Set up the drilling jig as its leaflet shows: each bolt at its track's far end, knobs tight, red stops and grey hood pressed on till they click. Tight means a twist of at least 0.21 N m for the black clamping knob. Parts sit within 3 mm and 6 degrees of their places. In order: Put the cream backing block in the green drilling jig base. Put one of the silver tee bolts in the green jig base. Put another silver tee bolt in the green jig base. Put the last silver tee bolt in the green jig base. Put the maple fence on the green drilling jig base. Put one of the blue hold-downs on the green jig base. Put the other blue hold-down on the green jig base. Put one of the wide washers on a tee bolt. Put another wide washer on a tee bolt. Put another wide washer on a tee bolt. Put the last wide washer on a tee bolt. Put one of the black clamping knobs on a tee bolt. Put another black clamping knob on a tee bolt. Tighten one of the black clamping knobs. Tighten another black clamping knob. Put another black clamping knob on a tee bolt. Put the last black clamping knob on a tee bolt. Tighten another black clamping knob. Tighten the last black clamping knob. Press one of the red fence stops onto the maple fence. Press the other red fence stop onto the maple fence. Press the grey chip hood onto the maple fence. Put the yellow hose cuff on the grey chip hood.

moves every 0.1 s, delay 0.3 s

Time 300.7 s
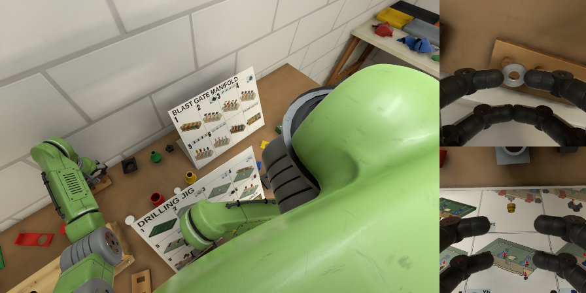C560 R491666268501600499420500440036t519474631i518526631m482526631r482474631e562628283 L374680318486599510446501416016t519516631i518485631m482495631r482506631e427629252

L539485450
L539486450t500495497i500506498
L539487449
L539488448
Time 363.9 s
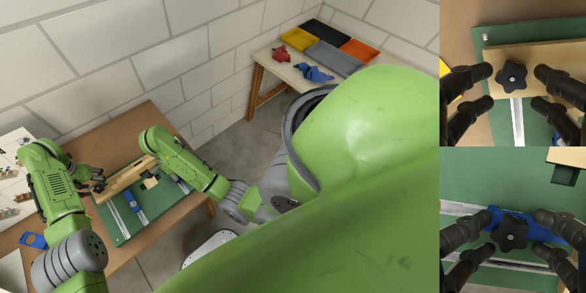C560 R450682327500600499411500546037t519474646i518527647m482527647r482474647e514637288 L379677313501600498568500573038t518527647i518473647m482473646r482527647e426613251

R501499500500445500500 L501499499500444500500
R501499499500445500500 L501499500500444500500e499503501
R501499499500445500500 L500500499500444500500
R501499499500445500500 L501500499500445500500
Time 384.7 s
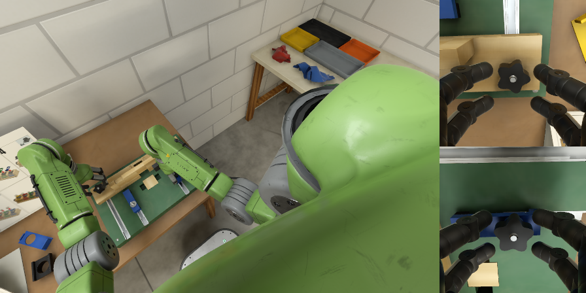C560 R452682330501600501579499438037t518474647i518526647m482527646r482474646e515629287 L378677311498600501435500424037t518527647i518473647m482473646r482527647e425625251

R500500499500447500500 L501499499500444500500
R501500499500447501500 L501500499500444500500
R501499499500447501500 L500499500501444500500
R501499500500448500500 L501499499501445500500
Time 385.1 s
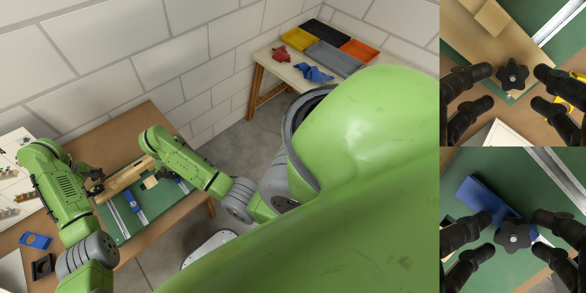C560 R450683331501600501599499510037t518474647i518526647m482527646r482474646e515626287 L379677311498600500511500401037t518527647i518473647m482473646r482527647e425627252

R501499500500448500500 L501499499500451500500
R501499499500447500500 L501499499500471500500
R501500499500454500500 L501503499
R501499499500473500500 L502513499
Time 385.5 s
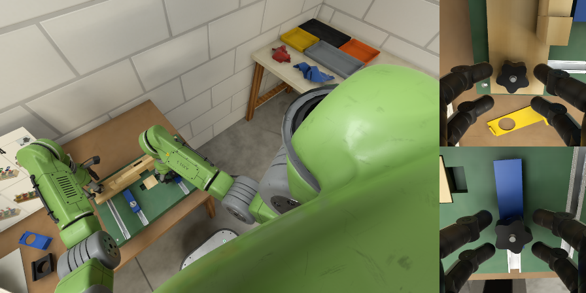C560 R449682330499600501564500577037t518474647i518526647m482527646r482474646e515624287 L379677312499600499578500437037t518527647i518473647m482473646r482527647e425628252

R502499499 L502518499
L501513500
L501505500
hold
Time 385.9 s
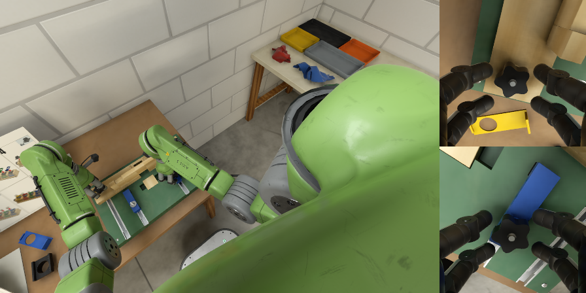C560 R449682329499600500526500597037t518474647i518526647m482527646r482474646e515622287 L380681312499600498583500444037t518527647i518473647m482473646r482527647e425629252

hold
hold
Rt500504500i500496500m500496500r500503500 L500499499t500496500i500504500m500504500r500496500
Rt500510500i500491500m500491500r500509500 Lt500490500i500510500m500509500r500491500
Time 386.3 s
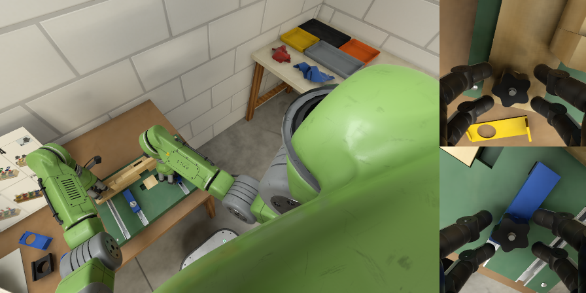C560 R449682329499600500526500597037t518474647i518526647m482527646r482474646e516622286 L380683312499600499583500444037t518527647i518473647m482473646r482527647e425629251

Rt500512500i500488500m500488500r500511500 Lt500488500i500512500m500512500r500488500
Rt500507500i500489500m500489500r500511500 Lt500492500i500508500m500509500r500491500
Rt500499499i500495500m500495500r500504500 Lt500494498i500509497m500509497r500491497
Ri500500499m500500499r500505500 Lt500488494i500517492m500518492r500483492
Rt500509497i500491496m500492497r500508497 Lt500482491i500525487m500526487r500474487
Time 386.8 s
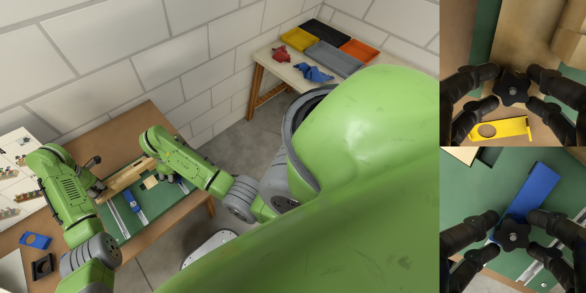C560 R449682329499600500526500597021t518481647i518519647m482519647r482481646e516622287 L380683312499600499583500444020t518518647i518481647m482481647r482519647e425629251

Rt500517495i500482492m500482492r500517492 Lr500477489
R501499499500506500500t500517494i500480491m500480491r500519491 L501498500500506500500t500483492i500523489r500476488
R501499499500527500500t500512495m500482492 L501497499500527500500t500487495i500518493m500517493r500482492
R501499499500546501500i500482492 L501497499500546500500t500489496i500515495m500514495r500485494
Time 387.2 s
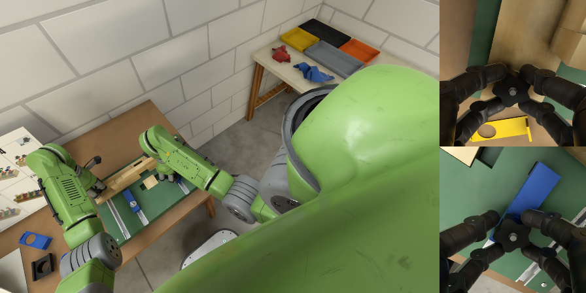C560 R449682329499600500526500597014t518484646i518514646m482514646r482485646e516622286 L380684312499600499583500444009t519513645i518488645m482487645r482513645e425629251

R500498500501554501500t499512495i500481491m500481491r500519491 L501498499500554500500t499488495i500518493m500517493r500482493
R500498500501556500500t499514494i500478490m500479490r500522490e498503501 L501498500500555500500t499486493i500521490m500520491r500479490
R500499500500556500500t499515493i500476488m500476488r500524488 L501498500500555500500t499484492i500523488m500522489r500477488
R500499500500556500500 L501498499500556500500t500483492i500523488m500523489r500477488
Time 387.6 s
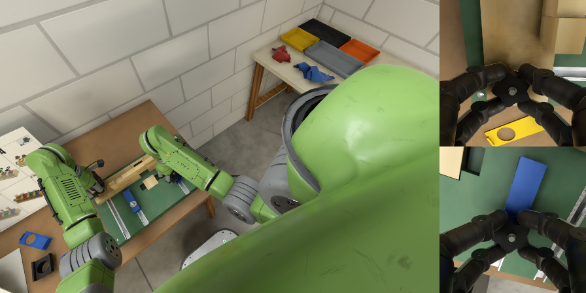C560 R450683330499600501566500575007t519489645i518512645m482512645r482486646e516625286 L379683311499600499550500413009t519513646i518487646m482487645r482513645e426629251

R500498500500556500500 L501498499500556500500t500482492i500524488m500524489r500475488
R501498500501556500500 L501498499500555500500m500524488
R500498500501556500500 L501498499500555500500
R500498500501556500500 L501498499500556500500
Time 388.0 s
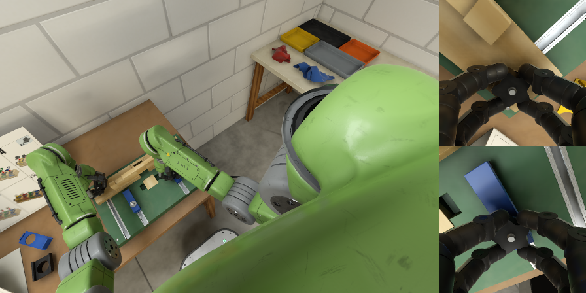C560 R451683331501600501600499503006t519490645i518512645m482512645r482487646e515627287 L378684311498600501471500404008t519512646i518488645m482487645r482513645e426628251

R500498501500556500500 L501498499500556500500
R500498501500556500500 L501498499500555500500
R500498501501556500500 L501498500500555500500
R500498501501556500500 L501498500500556500500
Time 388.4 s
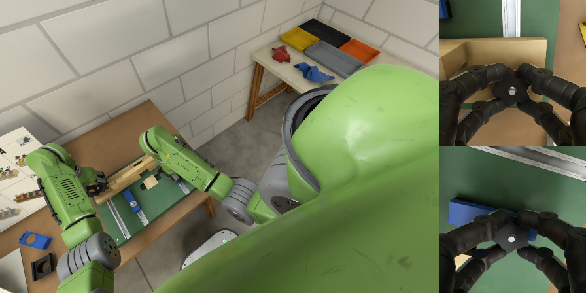C560 R452683330501600500571499429005t520490645i518512645m482512645r482487646e515629287 L377683311500600502411500455008t519512646i518488645m482487645r482513646e426627251

R501498501501556500500 L501497500500556500500e500492501
R501498501500556500500 L501498499500555500500
R501498501500557500500 L501498499501555500500
R501498501500557500500 L500498499501556500500
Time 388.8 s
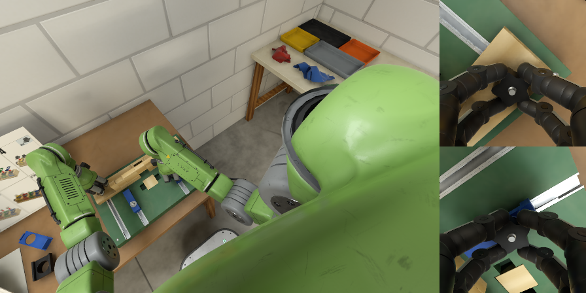C560 R453683329501600500497500400005t520490645i518512645m482512645r482487645e515632287 L377684312501600501406501534008t519511646i518488646m482488645r482512646e425625251

R501497501500556500500 L500498499500556501500
R502497501500557500500 L500498499500556501500
R502497501501557500500 L500497499500555500500t498484491i501525487m501524488r501476487
R502497500500557500500 L500497499501555500500
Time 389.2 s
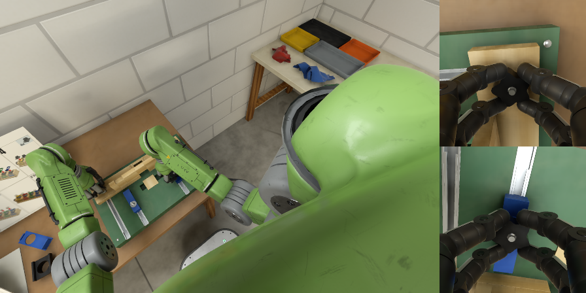C560 R452683327501600499432499427005t520490645i518512645m482512645r482487645e515634287 L378684313503600501450501587008t519511646i518488646m482488645r482512646e426623251

R502497500500557500500 L500497499501556500500
R502497500500558500500 L500497499500556501500
R502497499500558500500 L500497499500556501500
R501497499500552500500 L499497500501549500500t499483492i501524488m501523488r501475487
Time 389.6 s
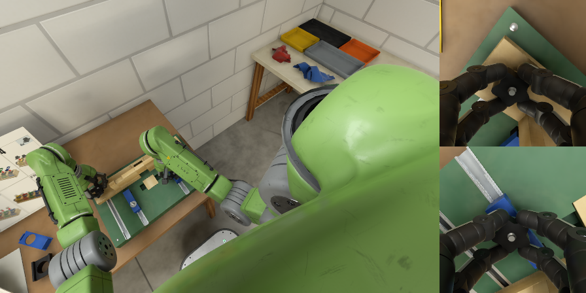C560 R451683327499600499400499509006t520489645i518511645m482513645r482488645e515637287 L379684313502600499538500593008t519512645i518488645m482488645r482513646e426621250

R501497499500532500500 L499497500501529500500i501525487m501523488r501475487
R501497498499514500500 Li501525487m501523488r501475487
L499497500500502500500i501525487m501523488r501475487
Li501525487m501523488r501475487
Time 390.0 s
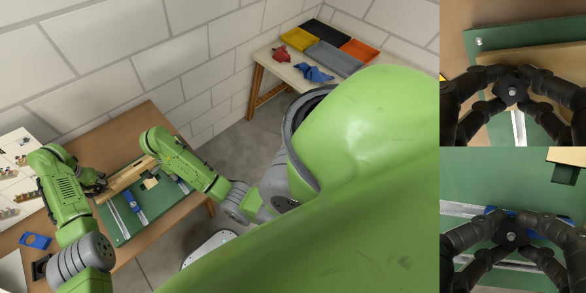C560 R450683327499600500427499569007t520488646i518511645m482513646r482489645e514638287 L379684312501600498587500549008t519512645i518488645m482488645r482513646e426620250

Li501525487m501523488r501475487
L500497500501505501500i501525487m501523488r501475487
L500497500501520501500i501525487m501523488r501475487
L500497500500529500500i501525487m501523488r501475487
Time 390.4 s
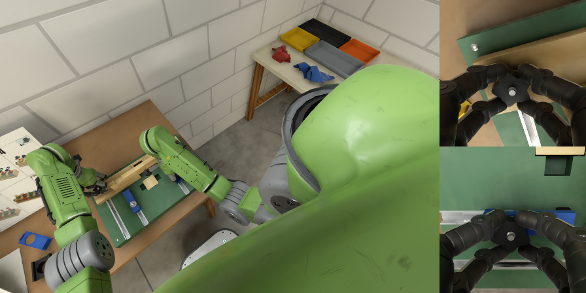C560 R449683327499600499434500575007t520487646i518511645m482513646r482489645e514638287 L379684312501600497591500541008t519512645i518488645m482488645r482513646e426619251

L499497500500521500500i501525487m501523488r501475487
Li501525488m501523489r501475487
Li502525488m502523489r502475487
L500497500i502525488m502523489r502475487
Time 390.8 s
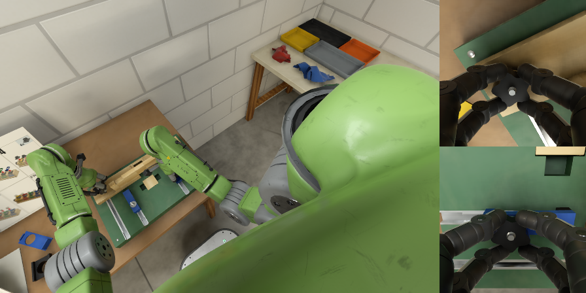C560 R450683328499600500434500575007t520487646i518511645m482513646r482489645e514638287 L380684312500600498598500519008t519511645i518488645m482488645r482513646e426619250

Lt499489495i501517492m501515493r501483492
Lt500497499i500504499m500504499r500496499
Lt500501500i500499500m500499500r500501500
Lt500501500i500499500m500498500
L500498500t500501499i500498499m500498499r500501499
Lt500502500i500498500m500497500r500501500
Lt499507500i500493500m500492500r500506500
Lt499513501i500486501m500485501r500511501
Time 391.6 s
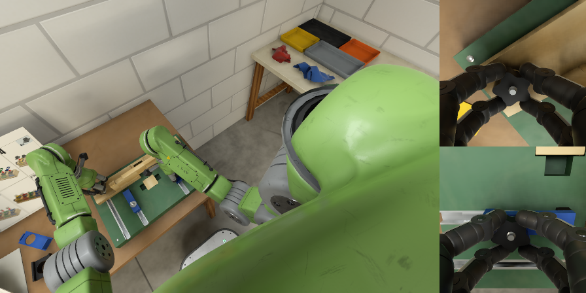C560 R450683328499600500434500575007t520488646i518511645m482513646r482489645e514638287 L380683312500600498599500512012t520514646i518486646m482487646r482516646e426618250

Li500484501m500483501r500509500
Lt500505500i500490500m500484501
Lt500501500i500498500m500496500r500502500
Li500502500m500502500
L501497498
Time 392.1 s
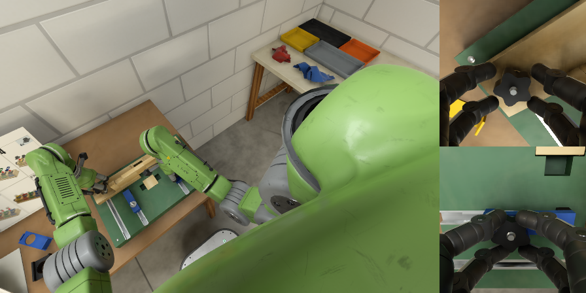C560 R449683328499600499434500575007t520487646i518511645m482513646r482489645e514638287 L379683313500600498599500511035t519525647i518474646m482475646r482524647e426618251

L502489498
L502484498i500501500
L501485499m500501500
L501489500500495500500
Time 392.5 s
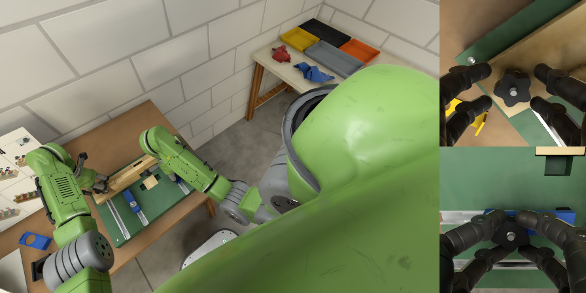C560 R450683327499600499434500575007t520487646i518511645m482513646r482489645e514638287 L379682312500600498599500512038t519526647i518473646m482472646r482526647e426618250

L501494499500478500500
L501497499500463500500
L500499498500456500500
L501499499500455500500
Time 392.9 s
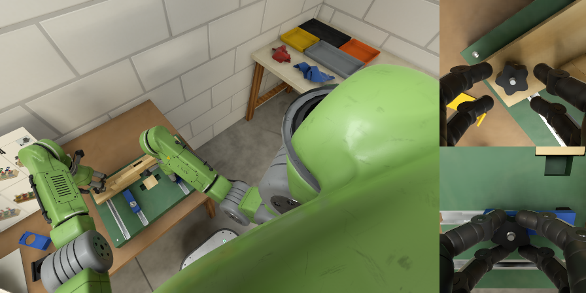C560 R450683327499600499434500575007t520487646i518511645m482513646r482489645e514638287 L379677313500600498598501518037t519526647i518473646m482473646r482526647e426617250

L501499498500455500500
L501499498500455500500
L501500498500455500500
L501502499500461500500
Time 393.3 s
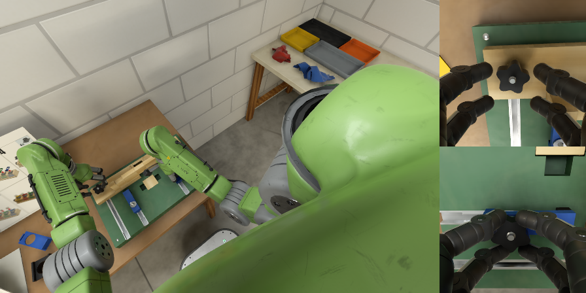C560 R450683327499600499434500575007t520487646i518511645m482513646r482489645e514638287 L379677313501600498568500573037t519526647i518473646m482473646r482526647e426619251

L500511499500477500500
L500518498
L501514498
hold
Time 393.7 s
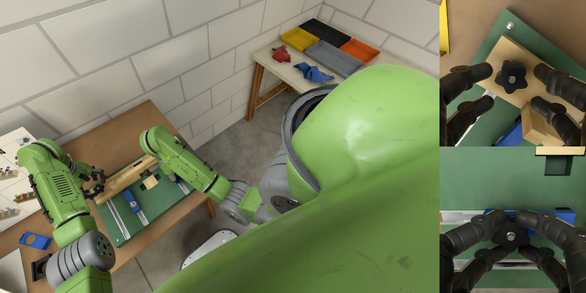C560 R450683327499600499434500575007t520487646i518511645m482513646r482489645e514638287 L378677313502600499520501598037t519526647i518473646m482473646r482526647e426620251

L502500498
hold
L501499499
Lt500496500i500503500m500503500r500496500
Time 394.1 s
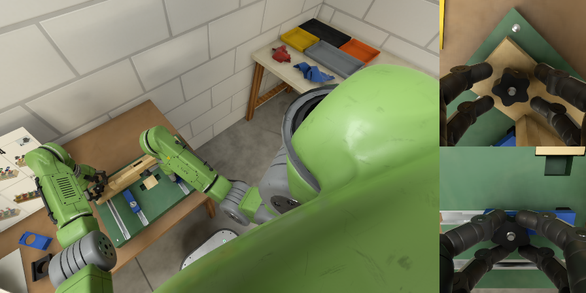C560 R450683327499600499434500575007t520487646i518511645m482513646r482489645e514638287 L378683313503600499513501599037t519526647i518473646m482473646r482526647e426622251

Lt500491500i500509500m500509500r500491500
Lt500488500i500511500m500511500r500488500
Lt500490500i500511500m500511500r500489500
Lt500495500i500505500m500499500r500495500
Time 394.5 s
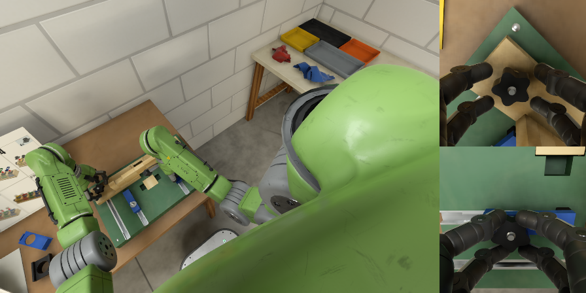C560 R450683327499600499434500575007t520487646i518511645m482513646r482489645e514638287 L378683313502600499514501599036t519526647i518474646m482474646r482526647e426622250

Lt499500500i500505500r500499500
Lt500495498i500508497m500509497r500492497
Lt500488495i500517493m500521493r500483493
L501499498501505501500t500486494i500519491m500524491r500480491
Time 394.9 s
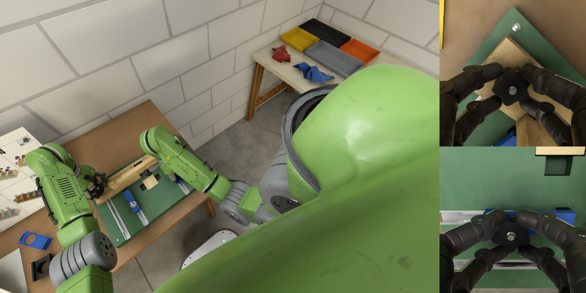C560 R450683327499600499434500575007t520487646i518511645m482513646r482489645e514638287 L378683313502600499514501599015t519514647i518483647m482481647r482515647e426622251

L501499499501520501500m500519492
L500498499500528500500t500487494i500518492m500518492r500479490
L500498499500520500500t499486493i500521490m500520491r500476488
Lt499484492i500524488m500522489r500473486
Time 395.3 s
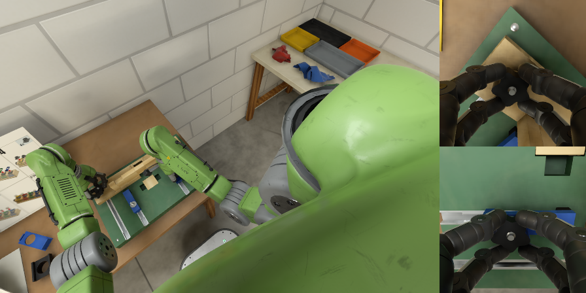C560 R450683327499600499434500575007t520487646i518511645m482513646r482489645e514638287 L378683313502600499519500598009t519512646i518487646m482486646r482513646e426622250

Lt499484492i500525487m500524488r500472485
hold
L499498499500506500500
L499498499500521500500
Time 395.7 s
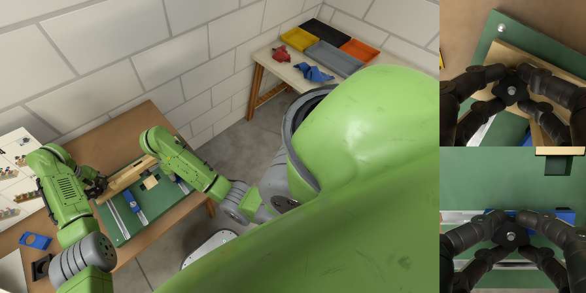C560 R449683327499600499434500575007t520487646i518511645m482513646r482489645e514638287 L379683313502600499541500591007t520510645i518487646m482487645r482513646e426622250

L500498499501529501500
L500498500501521501500
Lm500523489
L499498500
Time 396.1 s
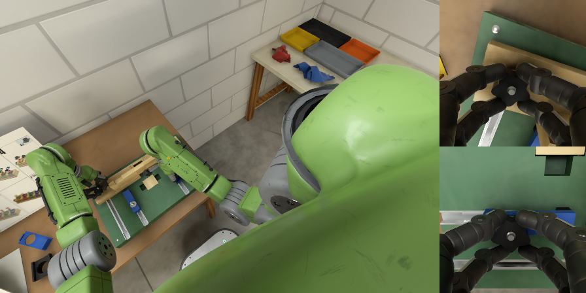C560 R449683327499600499434500575007t520488646i518511645m482513646r482490645e514638287 L379683313502600498561500579007t520510645i518487645m482487645r482513646e426621250

hold
Rt499511495i500484493m500483493r500514493 Lt499490496i500517493m500515494r500481492
Rt500503499i500496499m500496499r500503499 Lt500498499i500504499m500504499r500495499
Rt500499500i500501500m500501500r500499500 Lt500501500i500499500m500499500r500501500
Rt500499500i500502500m500501500r500498500 Lt500501500i500499500m500499500r500501500
Rt500498500i500502500m500501500r500497500 Lt500502499i500499499m500498499r500501499
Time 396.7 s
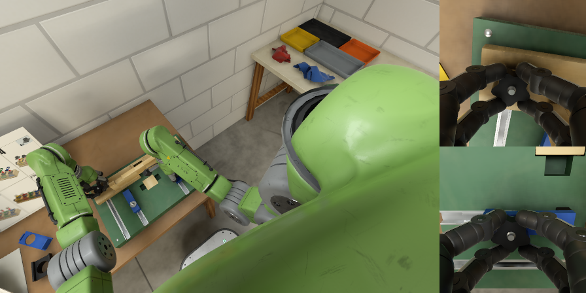C560 R449683328499600499434500575007t520487646i518511645m482513646r482490645e514638287 L379683313502600498566500575007t520510645i518487646m482487645r482513646e426621251

Rt500498500i500502500m500501500r500496500 Lt500502500i500498500m500497500r500502500
Rt499493500i500508500m500506500r500489500 L499498500t499508500i500493500m500492500r500507500
Rt498487500i500514500m500510500r500482500 Lt498511501i500489500m500487501r500509500
Rt498486500i500515500r500480501 Li500488501m500486501r500507500
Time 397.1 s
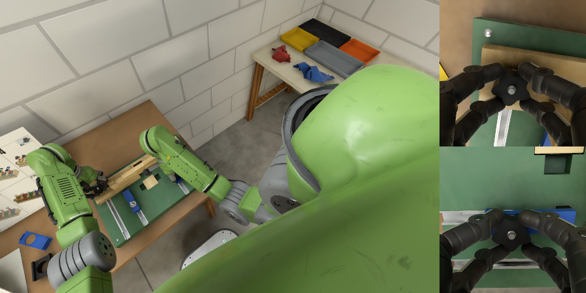C560 R449683328499600499435500576013t520485646i518514646m482516646r482489646e514638288 L379683313501600498566500575012t520512646i518484646m482486646r482515647e425621251

Rt499494500i500507500r500482501 Li500490501m500485502
Rt500500501i500501500r500496501 Li500499500m500494501
Rt500503500r500503500 Li500503500m500502500
Rt500502500 Li500504500m500505500
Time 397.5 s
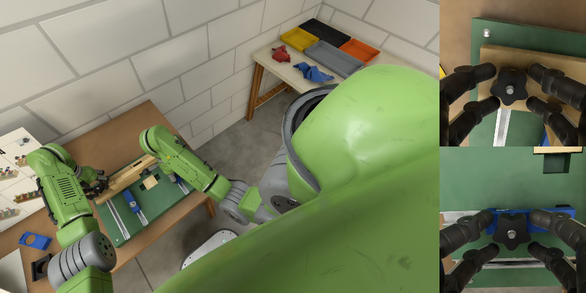C560 R449682328499600499436500577040t518471646i518528646m482525647r482472646e513638288 L378683313501600499567500575034t519523646i518473646m482474646r482524647e425621251

Rr500504500 Li500503500m500505500
R501497500 L502496499
R501488499 L502487499
R503482498500495500500 L504478496500497500500t500503500i500498500m500498500r500502500
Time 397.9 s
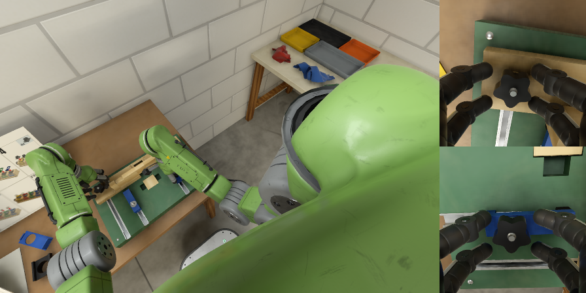C560 R449682327499600499436500577038t518473646i518527646m482526647r482472646e514638288 L379683313501600499567500575033t518524646i518474647m482474647r482524647e426621251

R510485497501483500500 L511474486499487500500i500498500m500498500
R517491495500471500500 L520476475499476500500
R520496495500465500500 L527482466498466501500
R521498495500462500500e515493491 L531489462498460501500
